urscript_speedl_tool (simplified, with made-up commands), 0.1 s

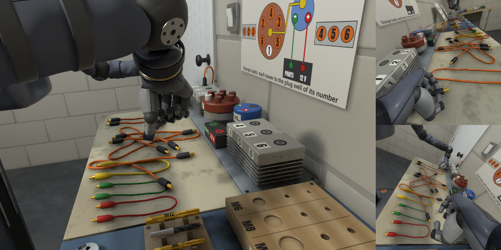R -70 177 406, -17 98 2, 13 0 99, 11, tips 17 28 106, 17 66 108, 6 43 74, -10 40 66, -21 39 59. L -96 318 952, -32 90 -29, -61 3 79, 2, tips 17 -34 107, 19 -58 109, 7 -44 65, -10 -41 58, -21 -41 52. Base. Camera 321, -2 37 93, 100 6 0

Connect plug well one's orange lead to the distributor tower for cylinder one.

right: speedl(in_tool([0.000, 0.000, 0.000, 0.00, 0.00, 0.00]), a=5)
right: rq_move(224)
right: set_thumb([0.000, 0.000, 0.000])
right: set_index([0.000, 0.000, 0.000])
right: set_middle([0.000, 0.000, 0.000])
right: set_ring([0.000, 0.000, 0.000])
right: set_little([0.000, 0.000, 0.000])
left: speedl(in_tool([0.041, -0.005, -0.082, -0.02, -0.23, 0.00]), a=5)
left: rq_move(255)
left: set_thumb([0.000, 0.000, 0.000])
left: set_index([0.000, 0.000, 0.000])
left: set_middle([0.000, 0.000, 0.000])
left: set_ring([0.000, 0.000, 0.000])
left: set_little([0.000, 0.000, 0.000])
set_base([0.000, 0.000, 0.00])
